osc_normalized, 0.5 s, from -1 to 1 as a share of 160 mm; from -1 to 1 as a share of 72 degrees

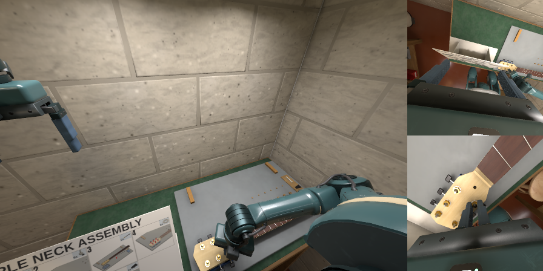R 248 -183 67, 1 3 -100, -59 -81 -2, 12. L 414 184 488, 0 0 -100, 0 -100 0, 110. Base. Head -22 32. Camera 112 -33 649, 79 -32 -53, -37 -93 0

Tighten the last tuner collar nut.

[0.002, 0.007, 0.000, 0.006, 0.019, -0.810, 0.86, 0.000, 0.000, 0.000, 0.000, 0.000, 0.000, -1.00, 0.000, 0.000, 0.000, 0.000, 0.000]
